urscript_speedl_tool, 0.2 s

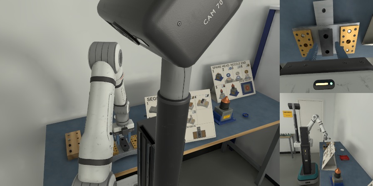R -92 725 791, -1 100 2, 93 0 37, 50. Base. Camera 806, 0 47 88, 100 0 0

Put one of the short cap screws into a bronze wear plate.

speedl(in_tool([0.019, -0.030, -0.066, 0.01, -0.02, -0.17]), a=5)
rq_move(184)
set_base([0.000, 0.000, 0.00])
